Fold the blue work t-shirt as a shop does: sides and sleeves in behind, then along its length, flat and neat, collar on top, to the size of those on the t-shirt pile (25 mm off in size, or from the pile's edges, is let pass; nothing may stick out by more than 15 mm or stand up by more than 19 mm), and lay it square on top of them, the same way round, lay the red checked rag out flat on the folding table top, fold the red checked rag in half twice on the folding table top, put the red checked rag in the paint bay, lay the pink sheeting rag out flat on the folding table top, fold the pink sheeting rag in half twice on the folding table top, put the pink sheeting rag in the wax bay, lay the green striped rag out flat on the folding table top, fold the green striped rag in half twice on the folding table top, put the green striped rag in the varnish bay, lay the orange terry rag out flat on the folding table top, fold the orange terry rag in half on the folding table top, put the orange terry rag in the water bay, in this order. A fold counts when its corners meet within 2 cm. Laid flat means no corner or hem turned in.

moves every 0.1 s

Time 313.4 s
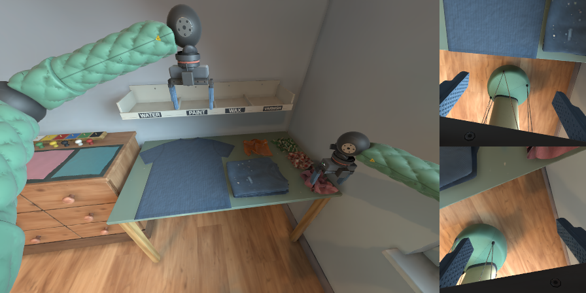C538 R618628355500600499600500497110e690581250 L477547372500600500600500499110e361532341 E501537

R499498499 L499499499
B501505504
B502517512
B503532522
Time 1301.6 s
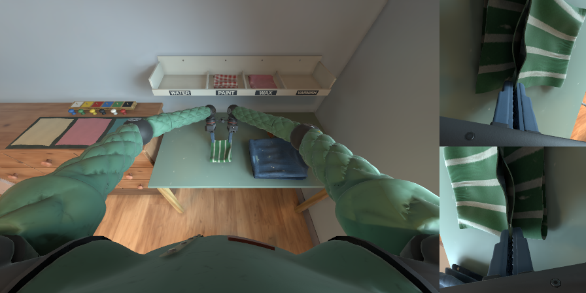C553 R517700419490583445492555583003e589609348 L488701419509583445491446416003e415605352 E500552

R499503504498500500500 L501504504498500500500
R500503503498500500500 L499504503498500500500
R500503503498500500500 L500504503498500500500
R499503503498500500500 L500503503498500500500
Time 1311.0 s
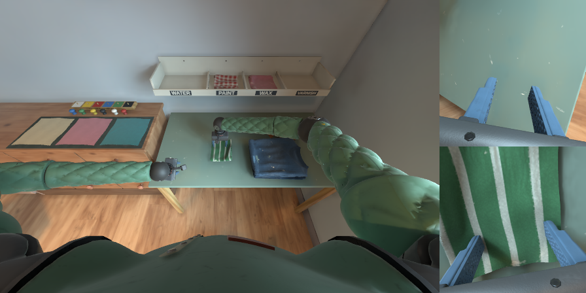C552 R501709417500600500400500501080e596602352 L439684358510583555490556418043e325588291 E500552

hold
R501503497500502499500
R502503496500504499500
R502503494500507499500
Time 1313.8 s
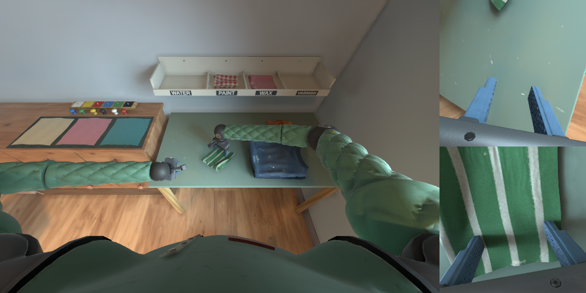C552 R502709401500600501426500567080e606607346 L439684358510583555490556418043e325588291 E500552

R503503487499512500500
R503503488499512499500
R503502487499512499500
R503502487499512500500
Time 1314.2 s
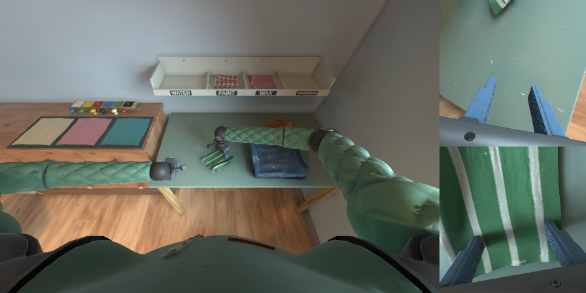C552 R503709397500600501439500579080e609609344 L439684358510583555490556418043e325588291 E500552

R503502488499512500500e499505498
R503502488499512499500
R503502488499512499500
R502502488499512500500
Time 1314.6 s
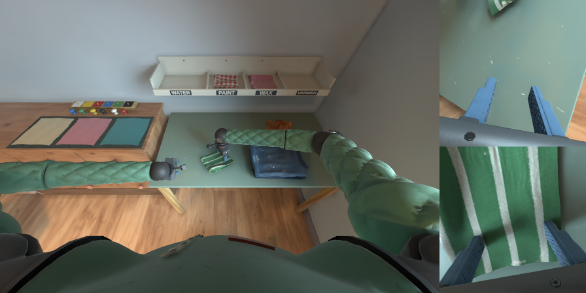C552 R503709393500600501453500589080e611610342 L439684358510583555490556418043e325588291 E500552

R502502488499512500500
R502502488499512499500
R503502489499512499500
R503502488499513500500
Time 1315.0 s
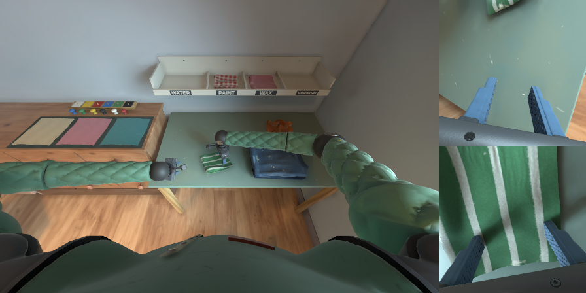C552 R503709389501600501470500595080e613613340 L439684358510583555490556418043e325588291 E500552

R503502488499512500500
R502502488499512500500
R502502488499512500500
R502502488499512500500
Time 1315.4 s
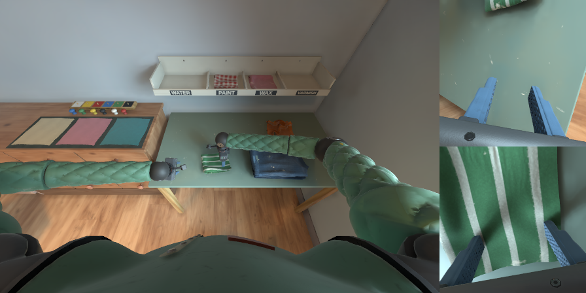C552 R504709385500600500488500599080e615615337 L439684358510583555490556418043e325588291 E500552

R502503488499512500500
R503503487499513499500
R503503487499512499500
R502503488499512500500e499506496
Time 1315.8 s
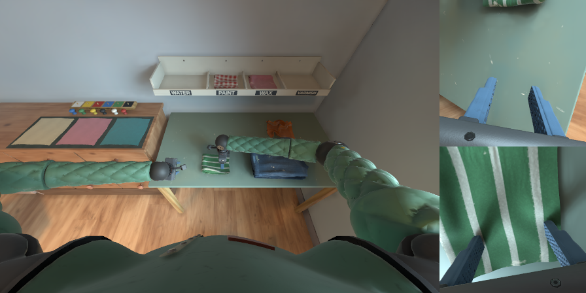C552 R504709381501600501506499600080e617618334 L439684358510583555490556418043e325588291 E500552

R503502488499512500500
R503502488499512500500
R502502488499512500500
R502502488499512500500
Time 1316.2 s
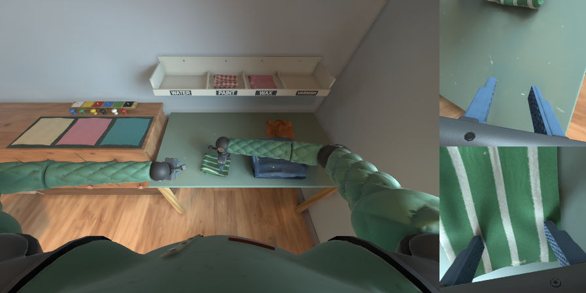C552 R504709378501600500523500597080e618620332 L439684358510583555490556418043e325588291 E500552

R502502487499512500500
R502502488499512500500
R502502489499513500500
R502502488499512500500
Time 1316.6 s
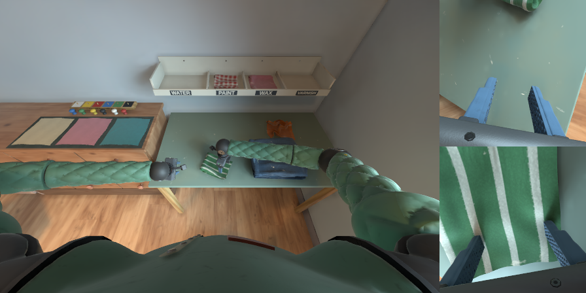C552 R505709374501600500541500591080e620623329 L439684358510583555490556418043e325588292 E500552

R502502488499512500500
R503502488499512500500
R503503488499512501500
R503503487499513501500
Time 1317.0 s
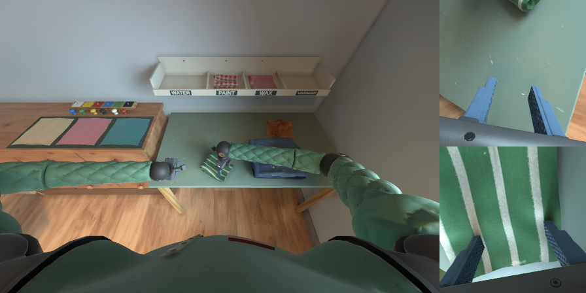C552 R505709370500600500556500583080e621626325 L439684358510583555490556418043e325588292 E500552

R502502487499512500500e499506495
R502502488499512500500
R502502489499512500500
R502502488499513500500
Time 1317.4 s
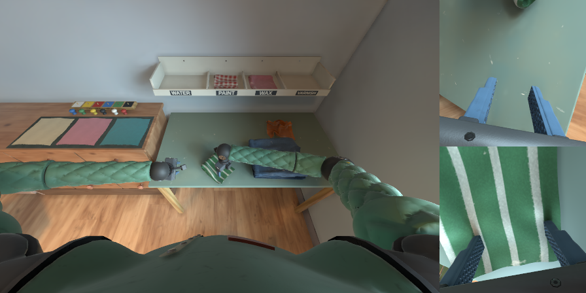C552 R506709366501600500570500571080e622629322 L439684358510583555490556418043e325588292 E500552

R502502488499512501500
R502502488499512501500
R502502488499512500500
R502502489499512500500
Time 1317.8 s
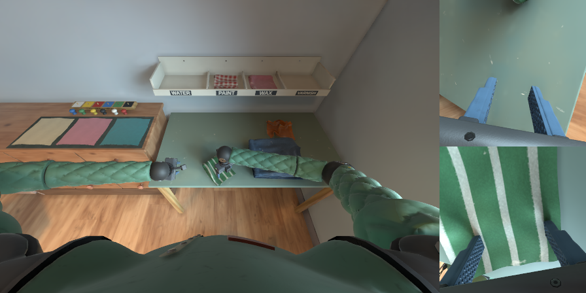C552 R506709362501600500582500558080e623632318 L439684359510583555490556418043e325588292 E500552

R502502488499512501500
R502502488499512501500
R503502488500513500500
R503502488500513500500
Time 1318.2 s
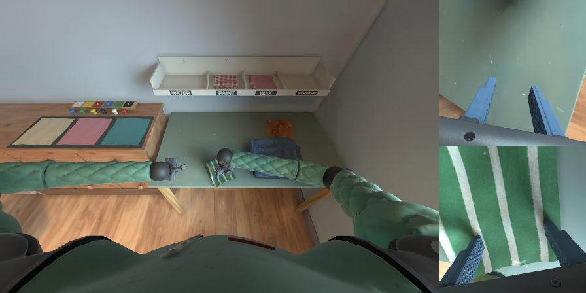C552 R507709358501600500591499542080e624635314 L439684359510583555490556418043e325588292 E500552

R503502487499512501500e501506493
R502502488499512501500
R502502489499512500500
R502502489499512500500
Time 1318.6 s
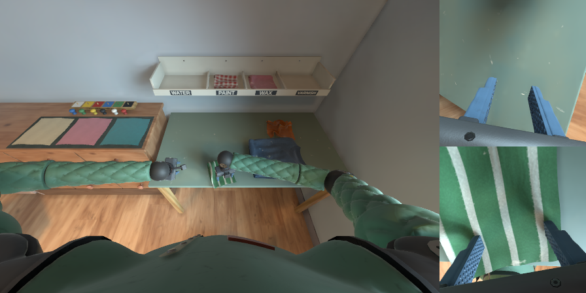C552 R508709354501600499597500525080e625637311 L439684359510583555490556418043e325588292 E500552

R502502488500512501500
R502502487500512501500
R502502488499512501500
R502502489499512501500
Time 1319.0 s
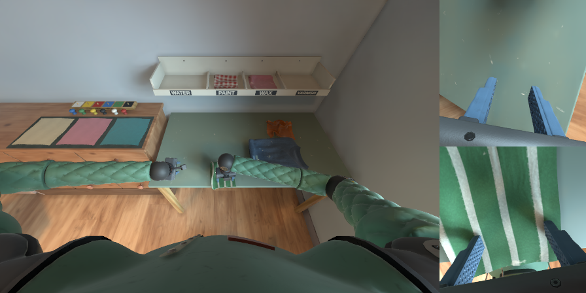C552 R508709350500600499600500508080e626640306 L439684359510583555490556418043e325588292 E500552

R502502490500510500500
R501502492500507500500
R501502495500504501500
hold
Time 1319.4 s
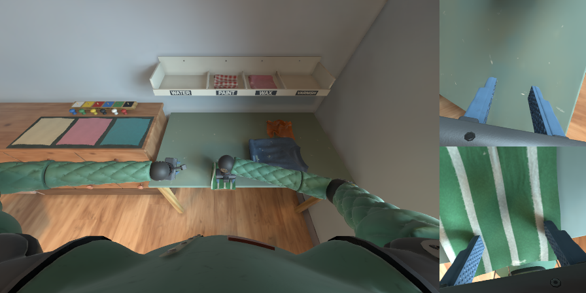C552 R509709348500600500600500499080e627642303 L439684359510583555490556418043e325588292 E500552

hold
hold
R501498498 L502499498501500500500
R501494498 L503499497
R501489498 L503500495502500500500
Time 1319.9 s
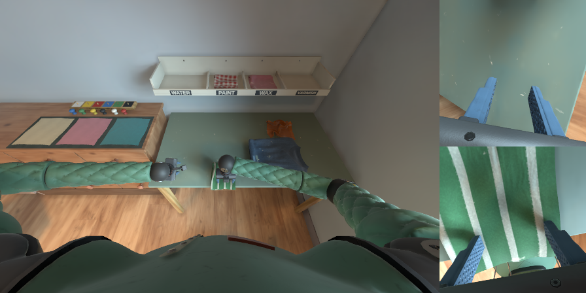C552 R509707348500600499600500499080e627642303 L440684358510582556491557418043e325589292 E500552

R501485499500499500497 L504500493503500500500
R501484499502496500500e501492509 L505501491503500500500
R502486499504492499495 L507501491504500500505
R504487498505488499500 L509502490504500500500
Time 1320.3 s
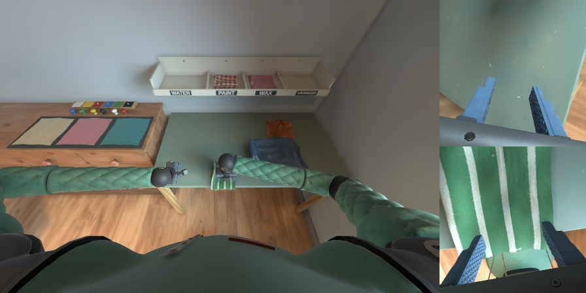C552 R509701347501600504600499508075e628639306 L442685355510579560491561421048e325592290 E500552

R506488497506485498497 L510502489505500500500e506509504
R508489496507485498500 L512502488505500500497e506510504
R509489495507485498497 L514502487505500500500
R509490493507485498500 L514502487505500500500
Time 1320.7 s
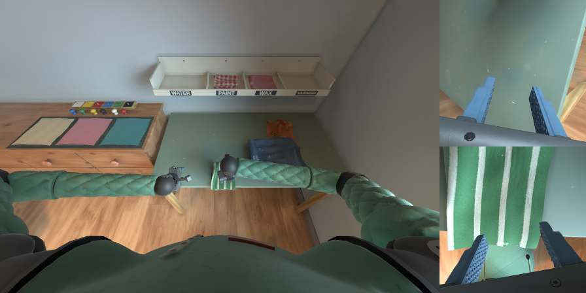C552 R512697346502599514595494530069e633634307 L447687350510575566491567426045e327597291 E500552

R508490494507484498497 L514502487505500500500
R508493494507485498500 L513501489504500500500
R508496494507486498500 L512502490504500500500
R508497495508486496500 L512502491504500500500
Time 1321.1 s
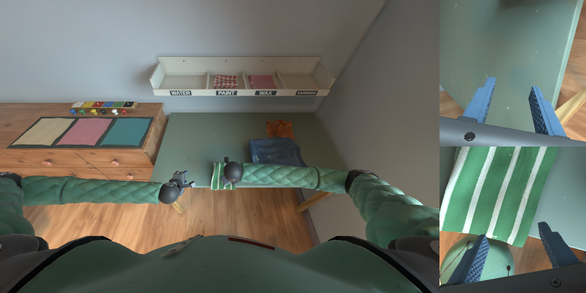C552 R515694343501597525586486550066e638630307 L452688345510570571491571430045e330603291 E500552

R508496495509487494496 L512502491504500500504
R508497495509487493500e503491507 L511502492504500500500
R507497495509487493500e503491507 L511502492504500500500
R506497494509487494500e503492505 L512502492504500501500
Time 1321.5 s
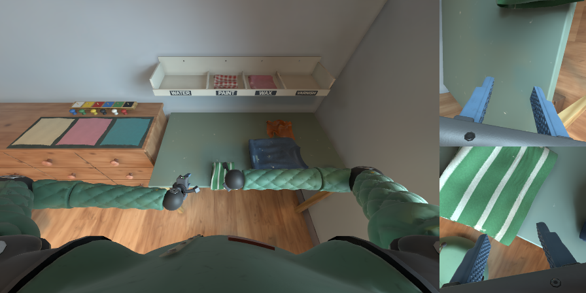C552 R518693341504592539572471563062e640626309 L457689342510566574491575435049e334609291 E500552

R506497494509487494495 L512502492504500501500
R507497494509487493500 L512502492504500500500
R506497493509488493500 L512503491503500500500
R505497494509488494500 L512503492503500500500e510511505
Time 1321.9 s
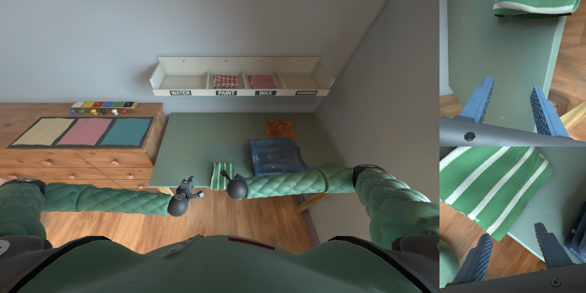C552 R520693338504586552555455570057e642624310 L462691339510562578490578439049e337615291 E500552

R504497494509487494496 L512503493504500500503e511511506
R503497494509487494500 L513503494504500500500
R502498493509488493500 L513503493504500500500
R501499494509489493500 L514503492504500500496
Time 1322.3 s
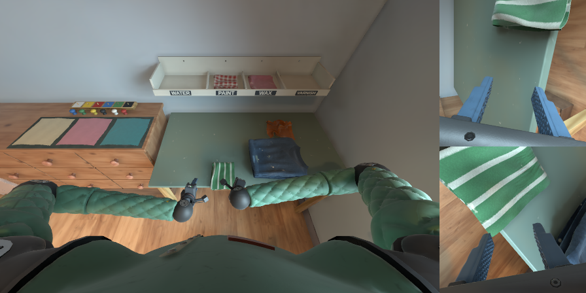C552 R521692336501577563536441572053e643622310 L467693336510557581491582443052e342620292 E500552

R499499494510488493497 L515503492504500500500
R499501494510489492500e495498507 L515503492505500500500
R499503494511490492500e493499508 L516503492505500500500
R500505494511490492500 L516504493504500500500
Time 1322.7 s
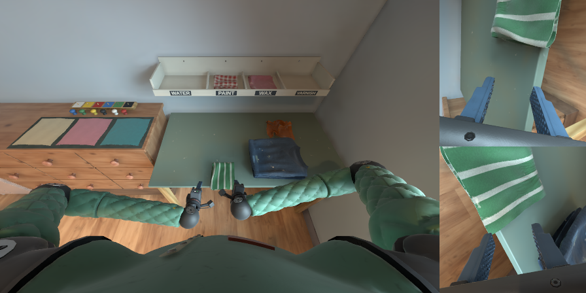C552 R520694334498566575517426566050e641622313 L474695334510552585491585449048e348627293 E500552

R500506494510489492497 L516505493504500500500
R499506493510489492507 L517505492505500500500e517515504
R499507492511490493500 L517506492505500500505e518516505
R499509491511491494500 L517508492506500500500e518517502
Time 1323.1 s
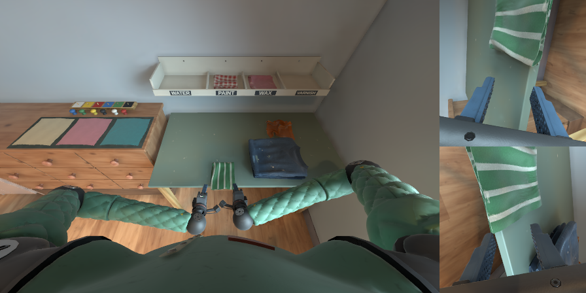C552 R520697331493554584498416554047e639623314 L481697331510546588491589455053e355634293 E500552

R499511491511493494500 L516510492506500500500e518517500
R497516490513496496500 L517514492507500500497e521518499
R496520490514499499500e487525486 L517518493509500500500e523519498
R497518493512500500500e494526477 L513516495508500500500
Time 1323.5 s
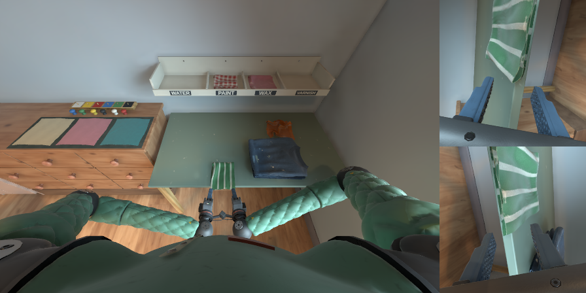C552 R519705327491538592492408537047e634630311 L488705328510535593491594466050e364643292 E500552

R499516496511500500500e494520482 L509514498508500500500
R500510499508500500500 L504510500506500500500
R500506500504500500500 L502505500503500500500
L500502500
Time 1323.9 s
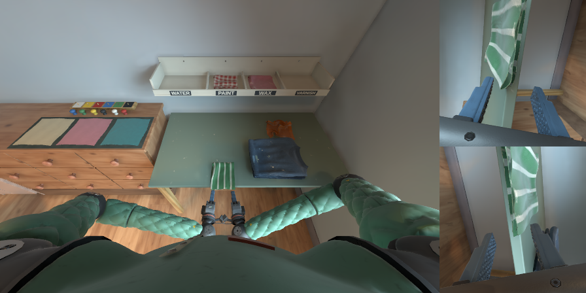C552 R518710327491528595492404528047e631636306 L490709328510528595491596473050e369647292 E500552

hold
hold
R500499500
hold
L500499499501500500500
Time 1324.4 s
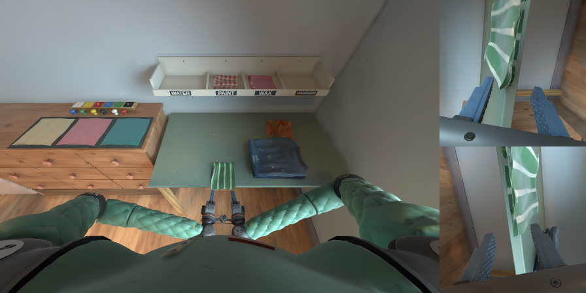C552 R518710327491529595492404528047e631636306 L489709328510528595491596473050e369647292 E500552

hold
R499500500
L500498500
hold
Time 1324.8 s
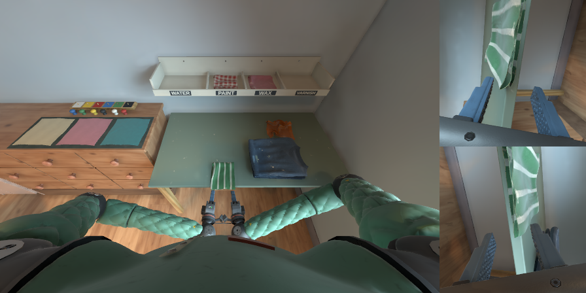C552 R518710328491529595492404528047e631637306 L490709328510528596491596473050e369647292 E500552

hold
hold
R500499505 L500499505
R501499512 L500499511
R500499515 L500500514
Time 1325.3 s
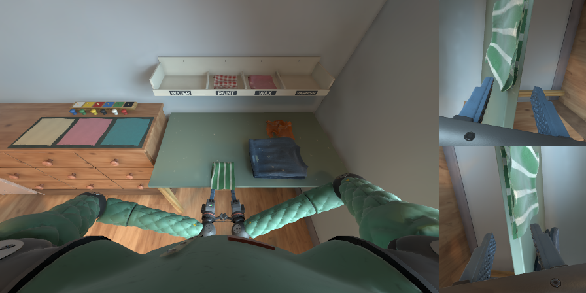C552 R518710330491528595492404528047e632636307 L490709331510527596491596473050e369646293 E500552

R499499514 L500500514
R499499514e498495509 L501499513e501496510
R499499514 L501498513
R499500513 L501499513
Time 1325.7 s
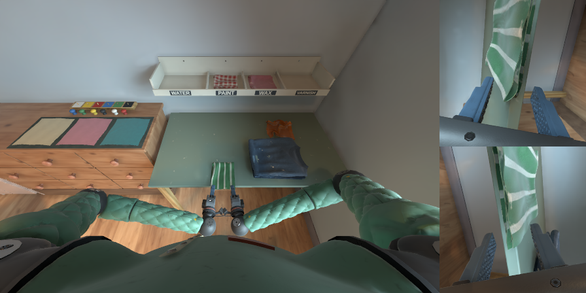C552 R518710337491529595492404528047e631634309 L490709337510527596491596473050e369645295 E500552

R500499512500500500490 L500499512500500500490
L500499506
R500499500500500500483 L499499500500500500481
R500499498 L499500497
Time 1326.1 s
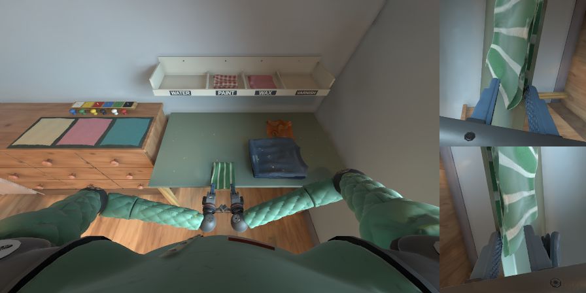C552 R518710340491529595492404528030e631633310 L490709340510528596491596473031e369644296 E500552

R501498498500500500491 L499499497500500500491
R501497498
R500497498500500500491 L500498498500500500490
R500497499
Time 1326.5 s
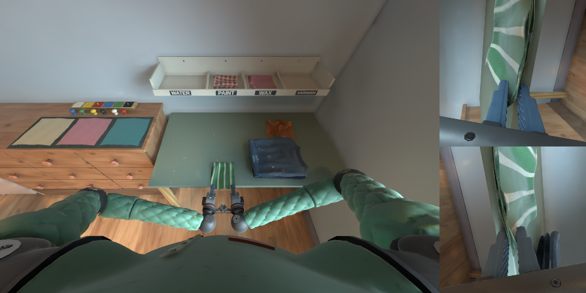C552 R518709339491529595492404528012e632633310 L490709340510528596491596473012e369644296 E500552

R500497499501500500494 L499499499500500500494
R500497500501500500494
R500498500500500500503 L499498499
R501498500500500500495
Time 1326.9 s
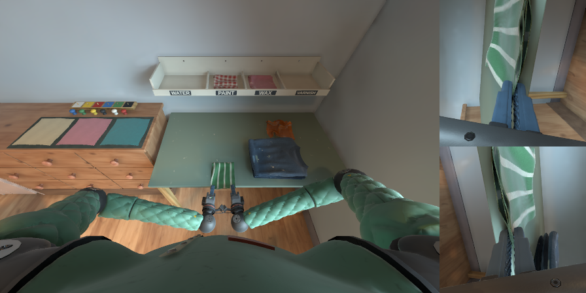C552 R518709340491528595492404528006e632633310 L489709340510528596491596473005e369644296 E500552

L499498500
hold
hold
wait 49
R500498500
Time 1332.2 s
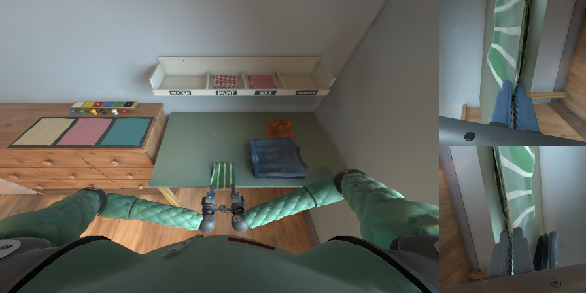C552 R518709340491528595492404527005e632633310 L489709340510528596491596473005e369644296 E500552

hold
hold
hold
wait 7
R501497500499500500500 L500496500499500501500
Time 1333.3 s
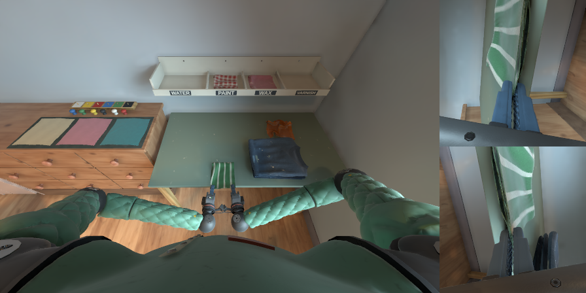C552 R518708340491528595492404528005e632633310 L489708340510528595491596473005e369644296 E500552

R501494501497500500500e502493505 L500494501498500501500
R500491502496500500500e503491506 L500492502497500500500
R500490502496500500500e505491505 L499490503495500500500
R500488503495500500500e506491505 L499488504495500500500
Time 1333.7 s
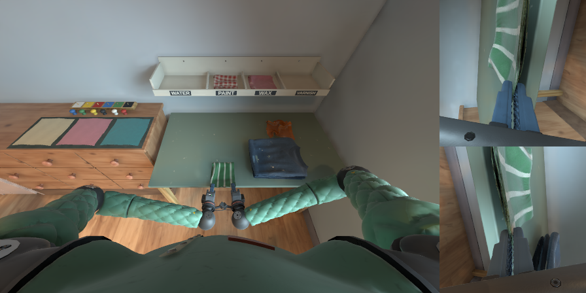C552 R518705341490534593492406533005e634630311 L489705341510534594490594467005e367642297 E500552

R500486504495500500500e506490506 L500486505495500500500
R500485505494500500500e507488506 L501485506494500500500
R500485505493500500500e507487506 L501485505493500500500
R500484505493500500500e507486507 L500485505493500500500
